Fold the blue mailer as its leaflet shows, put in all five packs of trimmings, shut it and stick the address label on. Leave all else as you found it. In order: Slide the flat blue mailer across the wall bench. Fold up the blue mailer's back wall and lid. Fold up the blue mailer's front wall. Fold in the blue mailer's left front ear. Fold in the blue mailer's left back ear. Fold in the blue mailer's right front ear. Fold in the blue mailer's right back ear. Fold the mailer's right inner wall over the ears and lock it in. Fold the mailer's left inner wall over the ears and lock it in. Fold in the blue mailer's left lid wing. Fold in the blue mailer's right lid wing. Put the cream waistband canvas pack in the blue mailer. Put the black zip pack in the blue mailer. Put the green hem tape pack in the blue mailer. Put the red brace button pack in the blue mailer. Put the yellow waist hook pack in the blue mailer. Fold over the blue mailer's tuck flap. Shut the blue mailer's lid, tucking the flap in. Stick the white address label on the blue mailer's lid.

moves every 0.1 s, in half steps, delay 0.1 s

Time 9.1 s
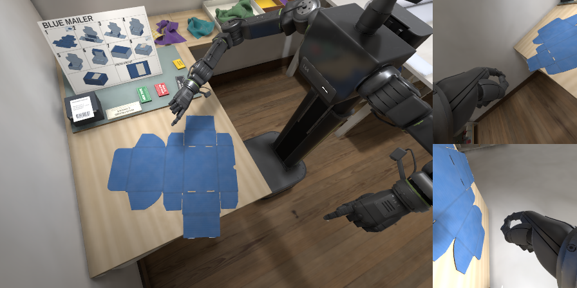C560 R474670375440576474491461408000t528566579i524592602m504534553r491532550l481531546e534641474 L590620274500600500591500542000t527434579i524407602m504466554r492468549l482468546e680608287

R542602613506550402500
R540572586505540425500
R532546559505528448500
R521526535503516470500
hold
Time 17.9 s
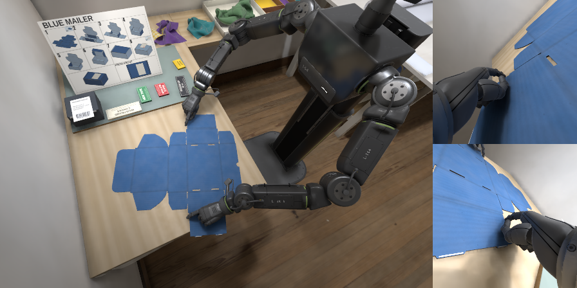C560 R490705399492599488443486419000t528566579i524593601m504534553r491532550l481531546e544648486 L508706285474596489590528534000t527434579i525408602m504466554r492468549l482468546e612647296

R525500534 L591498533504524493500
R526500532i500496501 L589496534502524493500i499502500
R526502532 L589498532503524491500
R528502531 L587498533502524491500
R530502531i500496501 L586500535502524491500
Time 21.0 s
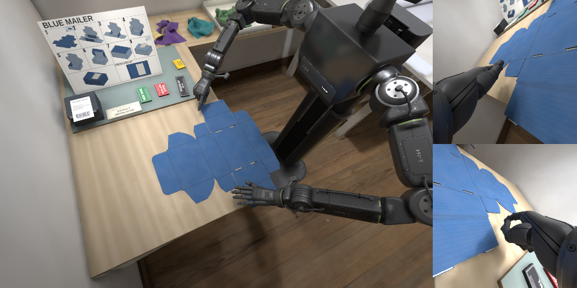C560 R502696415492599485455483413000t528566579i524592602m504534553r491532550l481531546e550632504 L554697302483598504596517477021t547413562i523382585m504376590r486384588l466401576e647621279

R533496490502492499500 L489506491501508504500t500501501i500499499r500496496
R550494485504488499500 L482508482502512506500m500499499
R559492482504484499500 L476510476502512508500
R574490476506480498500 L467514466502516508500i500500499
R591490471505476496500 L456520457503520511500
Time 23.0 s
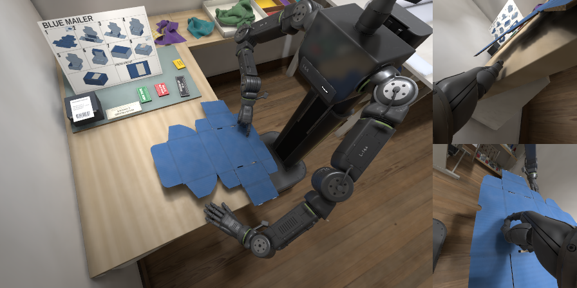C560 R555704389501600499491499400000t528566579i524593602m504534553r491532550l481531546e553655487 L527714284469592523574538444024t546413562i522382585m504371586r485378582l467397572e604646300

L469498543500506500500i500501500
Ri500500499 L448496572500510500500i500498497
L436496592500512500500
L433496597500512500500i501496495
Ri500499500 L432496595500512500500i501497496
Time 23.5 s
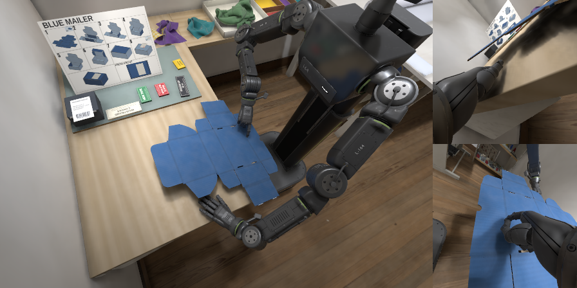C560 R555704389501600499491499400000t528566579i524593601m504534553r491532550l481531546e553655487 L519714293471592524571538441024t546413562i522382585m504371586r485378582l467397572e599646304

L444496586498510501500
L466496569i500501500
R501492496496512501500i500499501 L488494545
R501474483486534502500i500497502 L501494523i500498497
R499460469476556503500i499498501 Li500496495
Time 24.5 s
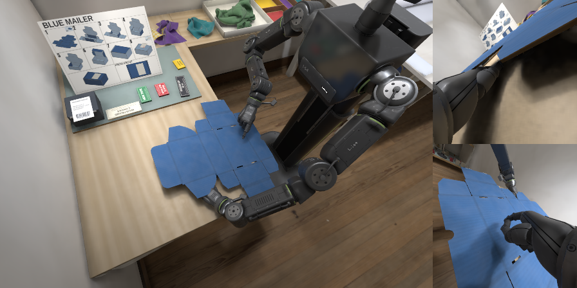C560 R553698379494598481446481418000t528566579i524592602m504534553r491532550l481531546e567667482 L509713311472593525567538436024t546413562i522382585m504371586r485378582l467397572e595647309

R493550454484552509500 Li500496495
R496548474
R499540490 Li500500499
R502536499499504502500 Li500501500
R501534502 Li501498497
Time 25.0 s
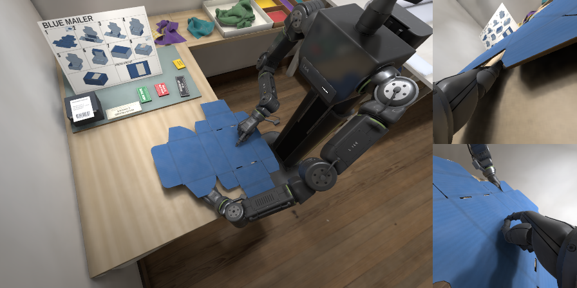C560 R551706370481595474424470443000t528566579i525593602m504534553r491532550l481531546e584677471 L509713311472593526567538436024t546413562i522382585m504371586r485378582l467397572e595647309

hold
Ri499495502 Li501496495
Rt500499501 Li500497496
Rt500498502
Ri499492503 L500498500i500501500
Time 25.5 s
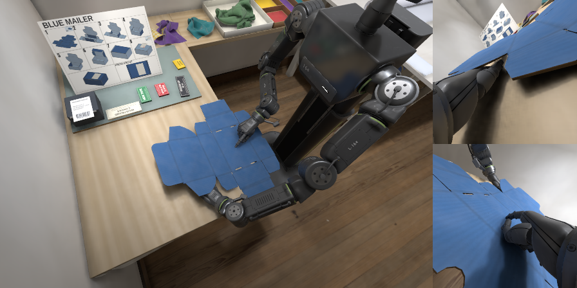C560 R551708371480594472424467444000t528567577i525599599m504534553r491532550l481531546e586677472 L510713311472593526567538436024t546413562i522382585m504371586r485378582l467397572e594647310

Rt499497503i498491504 Li500498497
Ri498490504
Rt499496504 L500498500501500502500
Ri498489505 L496488507498504513500
Rt499496504i498489505 L493474517497508530500
Rt499496504i498488505 L487460520492516544500
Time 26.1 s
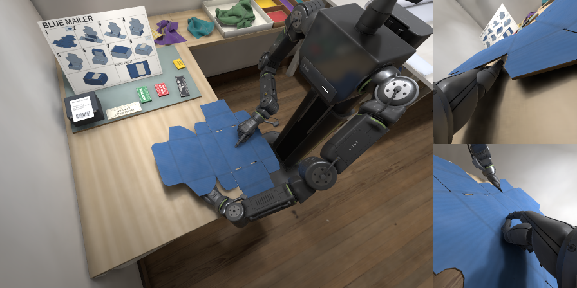C560 R551708370480594472424467444000t527567578i525598599m504534553r491532550l481531546e586677471 L509713311471592526566539436024t546413562i522382585m504371586r485378582l467397572e595648309

Rt499496504i498487505 L482452522491522553500
Rt500496505i498486505 L477442521487526554500e503500497
Ri499485505 L478434525482530553500
L487424527477532549500
Ri498485505 L498416528471534544500
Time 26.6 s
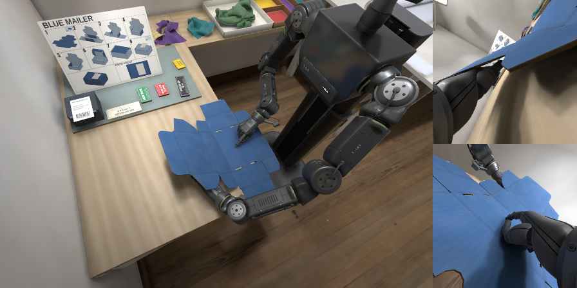C560 R551708370479594472424466444000t527566579i525597600m504534553r491532550l481531546e586677471 L505702316444579527538553424024t546413562i522382585m504371586r485378582l467397572e599649307

R501518502i498484505 L514412527466536541500
L528416525465536536500
Ri498483506 L546452534470534513500
L558494547478530488500e529478464
Ri497482506 L563534556488524466500e513482480
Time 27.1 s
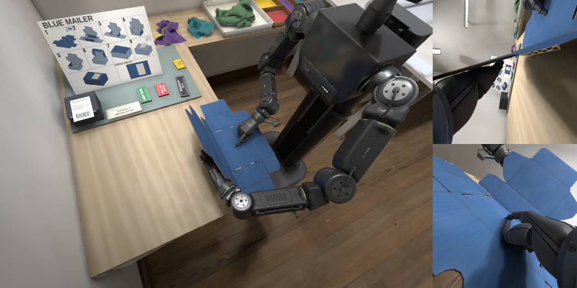C560 R551708370479594472424467444000t528566579i525596600m504534553r491532550l481531546e586677471 L508686321431568526504539408024t546413563i522382585m504371586r485378582l467397572e607647299

L561558557495518456500t502500499i500501500
L553560545503512447500t502500499i500498497
L547550532510504443500t503500499
Ri498481505 L542538521513500440500
L545532518513498440500t505501499
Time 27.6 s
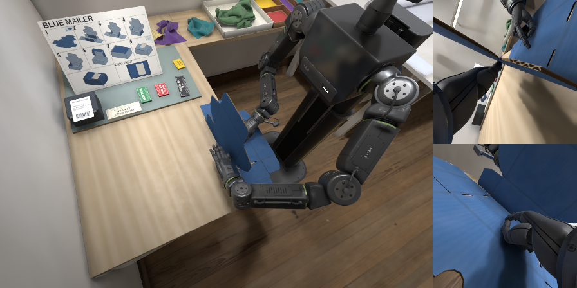C560 R551707370479594472424466444000t527565580i524595601m504534553r491532550l481531546e586677471 L520695331458586531504536407022t541411563i522383585m504371586r485378582l467397572e607645298

Ri497480505 L560528520500498446500
Rt499497503i497479505 L576526523486498452500t506502500e523480472
Ri497479505 L570522519481498466500t507502500
Ri497478505 L552516512485500477500t508502500
L531512507490500486500
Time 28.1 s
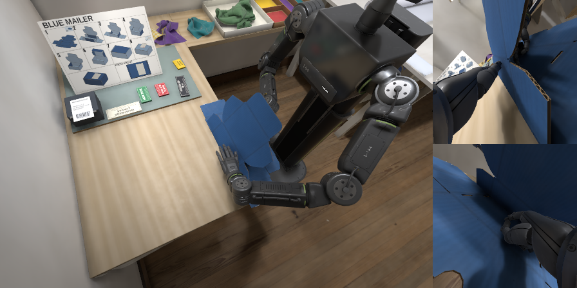C560 R551707370479594471424466444000t527565580i524594601m504534553r491532550l481531546e586677471 L534702335492595529519530407022t542411562i522382585m504371586r485378582l467397572e608642296

Ri497477505 L521510506491502490500t510504500
Rt500498502 L514510506t509504501i501498497
Lt512505501i503498497
Ri497477505 Lt513506502i504498497
Lt516507502
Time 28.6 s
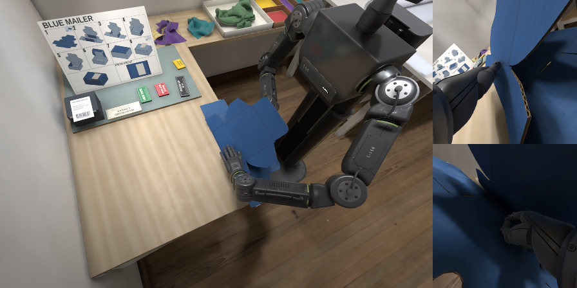C560 R551707370479594471424466444000t527565580i524594601m504534553r491532550l481531546e586677471 L538703336500597525522524406021t540410561i519381583m504371586r485378582l467397572e609641294

Rt500499501i497476505 Li505499497
Lt516508502i505499497
Lt517509502i505499496
Rt500500501i497476505 Lt518510502
Ri497475505 L506506505t518510503i504500497
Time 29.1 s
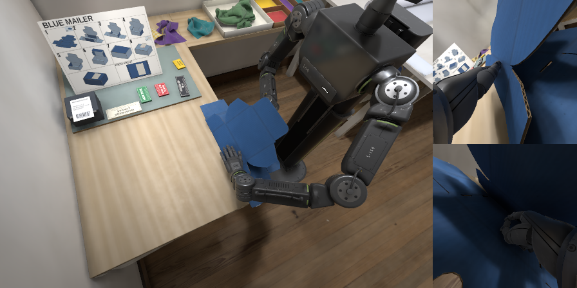C560 R551707370479593471424466444000t527565580i525594601m504534553r491532550l481531546e586677472 L538703336501597525523524406023t541411561i522379582m504371586r485378582l467397572e609641294

Ri496475505 L506504505t521511503i503498496
L506506505t520511503i502500500
Rt499500500 Lt518510503i498498500
Ri495475505 L505508503497504503500t512507503
Rt500500499 Lt511506503i497501503
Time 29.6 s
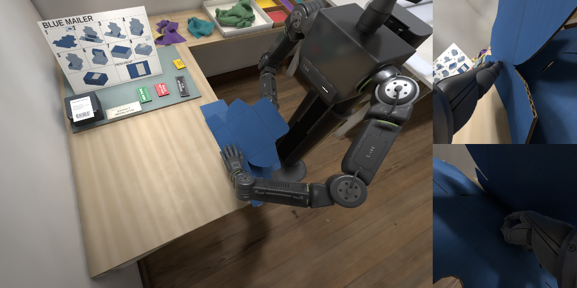C560 R551707370479593471425465444000t527565581i525593602m504534553r491532550l481531546e586677472 L538703336501597525523524406026t544413562i526378578m504371586r485378582l467397572e609641294

Lt510505503
L502508501495502504500t509504503i499502503
Lt508504503
L503508503t507504503i500501500
Ri495474504 Lt509505503i500499499
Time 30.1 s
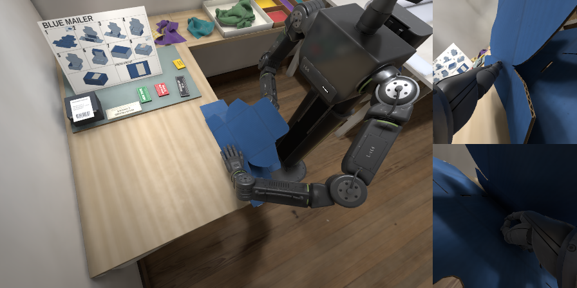C560 R551707370479593471425465444000t527565580i525593602m504534553r491532550l481531546e586677472 L539703336501597525522524406025t543412562i523379581m504371586r485378582l467397572e609641294

Lt505503503i500501500
Lt508504503i501500499
L503508503494502502500t503502503i501500499
L501508504t505503504i501501500
Lt504503504
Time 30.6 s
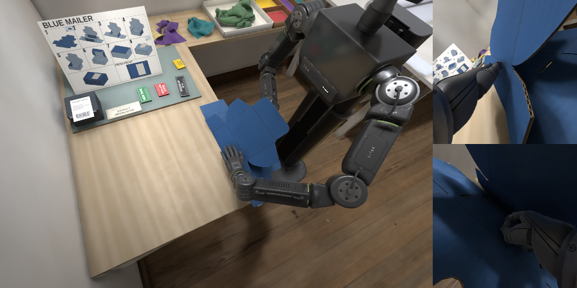C560 R551707370478593471425465444000t527565580i524592602m504534553r491532550l481531546e586677472 L539703336501597525522524405024t542412562i522379580m504371586r485378582l467397572e609641294

Lt502502503
Ri496475505 L502508506t500502503i500501502
hold
L501508504i500502503
Li501501502
Li502502502
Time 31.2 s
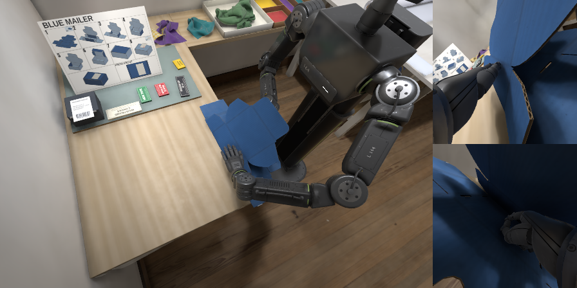C560 R551707370478593471425465444000t527565580i524593602m504534553r491532550l481531546e586677472 L539703336501597524522524405024t539411562i521379581m504371586r485378582l467397572e609641294

Li502501502
hold
L501510502
Li503501502
L501510502494502500500
Ri495474505 Lt501502503i503502502
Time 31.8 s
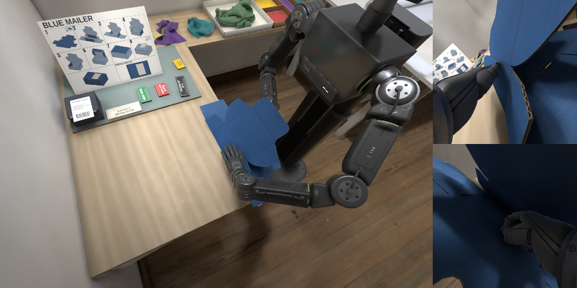C560 R551707370479593471425465444000t527565580i524593602m504534553r491532550l481531546e586677472 L539703336501597525522524405024t539411562i521379581m504371586r485378582l467397572e609641294

hold
Li504501501
Lt502502503i504502502
Li504502501
Lt502501503i504503502
Li504502501
Li504503502
Ri496474504 Lt503502502i504502500
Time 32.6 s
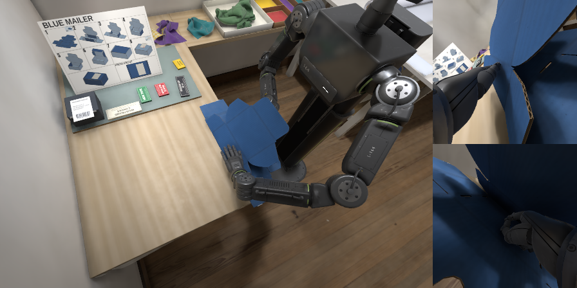C560 R551707370478593471425465444000t527565580i524592602m504534553r491532550l481531546e586677472 L539703336502597524522523405023t538410563i522379581m504371586r485378582l467397572e609641294

Lt505503502i504502501
L501510504i505501499
Lt505503502i504501499
Lt506503502i504500497
L504510505
Li504499496
Li504499496
Lt507504503i502500499
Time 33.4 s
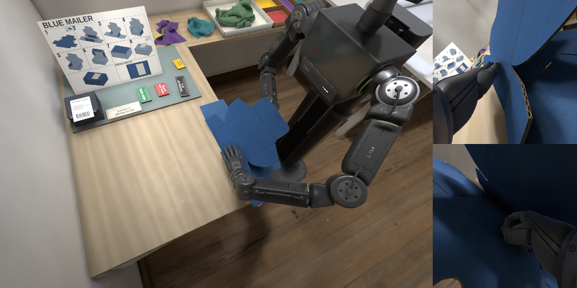C560 R551707370478593471425465444000t527565580i524592602m504534553r491532550l481531546e586677472 L539703336502597524523523405023t539411562i524378578m504371586r485378582l467397572e609641294

hold
Li500501502
Lt508504503i500501502
Ri496475504 Lt507504503i499501503
Lt508504503i499502503
L501510504494502502500t507504503i498502503
Ri496476505 Lt508504503i498502503
Lt507503503i498502504
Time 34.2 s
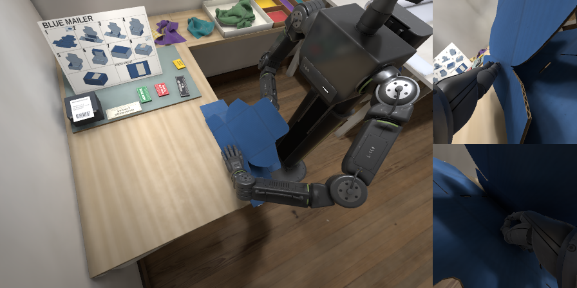C560 R551707370478593471425465444000t527565580i524592602m504534553r491532550l481531546e586677472 L539703336503597524522523405024t538411562i524378577m504371586r485378582l467397572e609641294

Lt508504503
Lt506503503
Lt507504503i499503504
hold
Lt508504503i500504505
Ri496475504 Li500504506
Lt508504503i500505506
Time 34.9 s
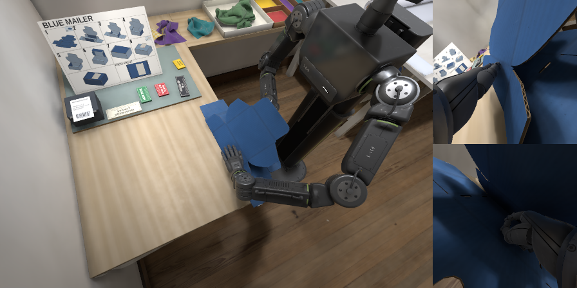C560 R551707370478593471425465444000t527565580i524593602m504534553r491532550l481531546e586677472 L539704336503597524522523405023t538411562i522378579m504371586r485378582l467397572e609641294

hold
Li500505506
L503510503t509504502
Li500505506
L499506502495502504500i500506507
L474492495505502515500i501507507
L444480486517502530500t509504502i501508507
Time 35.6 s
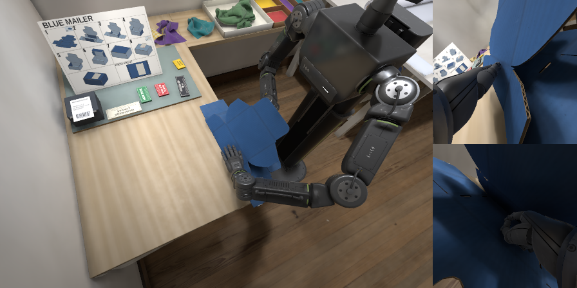C560 R551707370478593471425465444000t527565580i524592602m504534553r491532550l481531546e586677472 L539703336503597525522523405023t539411563i522379581m504371586r485378582l467397572e609641294

L415484473525500541500i501507506
L402498467527498542500t504502501i500497497
Ri495475505 L412522455524486537500t503502500i500495495
L429538450517474530500t501499499i500494494
L457534461510474520500t499498498
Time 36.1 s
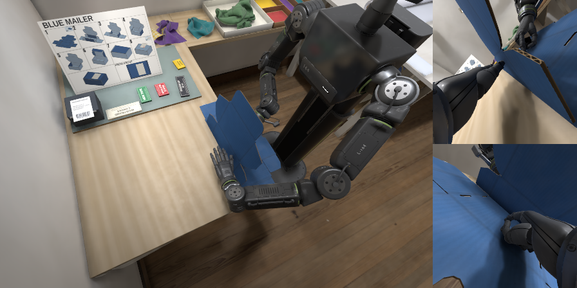C560 R551707370479593471425465444000t527565580i525592602m504534553r491532550l481531546e586677472 L523702332481590540516543411025t548415565i523383585m504371586r485378582l467397572e600646303

hold
hold
hold
hold
hold
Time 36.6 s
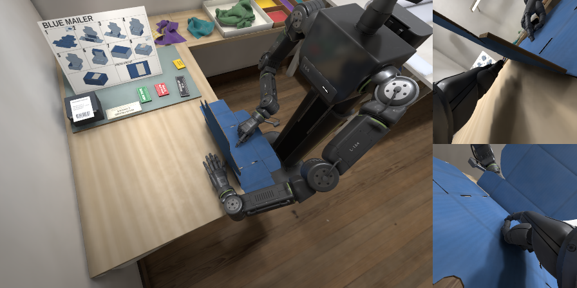C560 R551707370479593471425465444000t527565580i524593602m504534553r491532550l481531546e586677472 L518706327469586541522549415025t547413563i523380581m504371586r485378582l467397572e596648309

hold
hold
Ri495475504 L498502501
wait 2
L498500501
hold
